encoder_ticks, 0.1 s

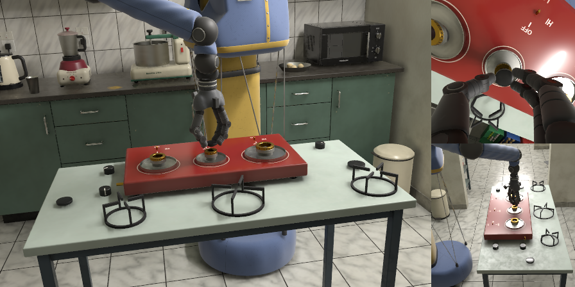R joints 93 62 -115 109 -69 -6 33, 655 -445 134, 0 0 -100, -22 98 0, 31, tips 0 -27 176, 15 27 178, -15 27 178. Torso joints 866. Base. Camera 1953 -950 632, -87 35 -34, 39 92 -5
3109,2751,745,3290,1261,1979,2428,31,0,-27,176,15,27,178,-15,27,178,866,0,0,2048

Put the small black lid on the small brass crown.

3101,2752,743,3286,1268,1973,2424,16,0,-19,173,15,19,176,-15,21,176,866,0,0,2048
